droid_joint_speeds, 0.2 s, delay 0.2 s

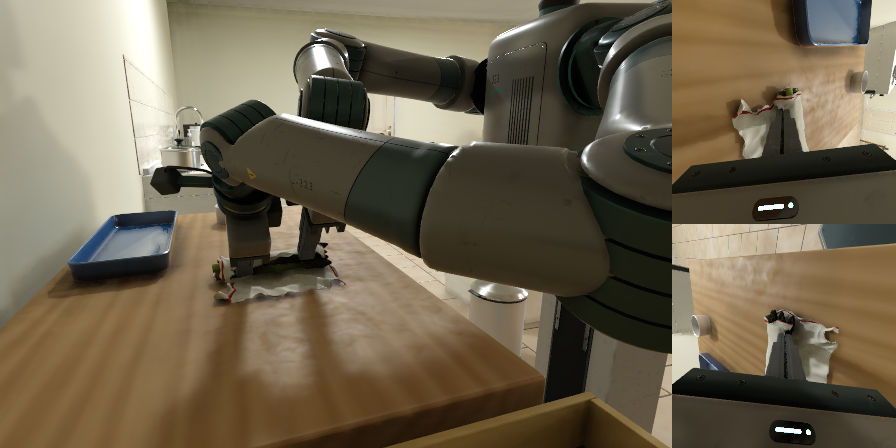R joints 97 -22 -109 70 -84 107 -102, 525 128 40, 12 -58 -81, -16 79 -59, 2. L joints 60 50 -61 104 95 -63 -124, 622 153 27, 13 -66 -74, 14 -72 68, 2. Torso joints 676. Base. Camera 539 742 235, -10 -96 -24, -99 11 -2

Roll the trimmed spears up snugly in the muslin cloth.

[0.00, 0.00, 0.00, -0.01, 0.00, 0.00, -0.01, 0.88, 0.00, 0.00, 0.00, -0.01, 0.01, 0.00, -0.01, 0.88, 0.000, 0.000, 0.000, 0.00]
